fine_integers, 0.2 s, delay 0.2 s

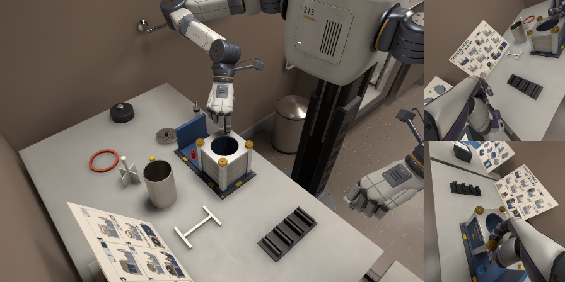R 413 -97 1031, -1 -1 -100, 78 63 -1, 19, tips 11 30 123, 24 64 125, 6 64 125, -10 40 63, -21 39 57. L 432 354 1098, 0 0 -100, -88 48 0, 20, tips 17 -23 106, 17 -72 108, 6 -44 74, -10 -40 66, -22 -39 59. Base. Camera 907 404 1678, -46 -53 -71, -73 68 -3
41306,-9745,103122,-13581,-28312,135,1861,1095,3022,12349,2383,6354,12509,623,6412,12549,-979,4002,6310,-2105,3921,5654,43243,35397,109841,16060,-26962,-19,2012,1673,-2272,10597,1659,-7179,10798,635,-4390,7380,-1000,-4038,6604,-2165,-3927,5927,0,0,0

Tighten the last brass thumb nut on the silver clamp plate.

41438,-9672,103225,-24124,-20174,-24,241,1781,3923,12152,2284,5899,12407,594,5770,12315,-978,4004,5955,-2081,4022,5341,43271,35409,109828,16058,-26964,-16,1984,1700,-2282,10650,1652,-7227,10816,636,-4310,7349,-955,-4006,6601,-2142,-3936,5931,-4,7,2
